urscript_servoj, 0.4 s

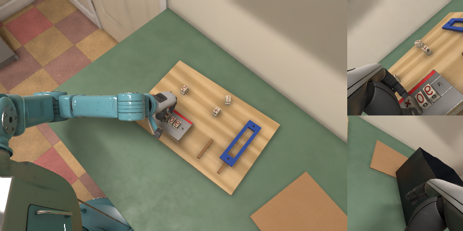R joints 26 3 -32 117 -7 -100 30, 465 -82 917, 0 0 -100, 100 0 0, 96, tips 15 -12 123, 21 106 124, 4 106 125. L joints -3 31 4 128 2 -96 57, 383 396 869, 0 -3 -100, -66 -75 2, 9, tips 15 -30 124, 15 -63 125, 7 -45 63. Torso joints 330. Base. Camera 413 34 1655, -1 41 -91, 100 -4 -3
servoj([0.4469, 0.0502, -0.5594, 2.0345, -0.1221, -1.7456, 0.5279]) # right
rq_move(0) # right
set_thumb([0.015, -0.012, 0.123]) # right
set_index([0.021, 0.106, 0.124]) # right
set_middle([0.004, 0.106, 0.125]) # right
servoj([-0.0487, 0.5371, 0.0629, 2.2325, 0.0397, -1.6826, 0.9995]) # left
rq_move(232) # left
set_thumb([0.015, -0.030, 0.124]) # left
set_index([0.015, -0.063, 0.125]) # left
set_middle([0.007, -0.045, 0.063]) # left
set_torso([0.330])
set_base([0.000, 0.000, 0.0000])

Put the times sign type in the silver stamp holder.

servoj([-0.0659, 0.5265, 0.0530, 2.2091, 0.0218, -1.6438, 1.0075]) # left
rq_move(255) # left
set_thumb([0.016, -0.044, 0.120]) # left
set_index([0.018, -0.049, 0.121]) # left
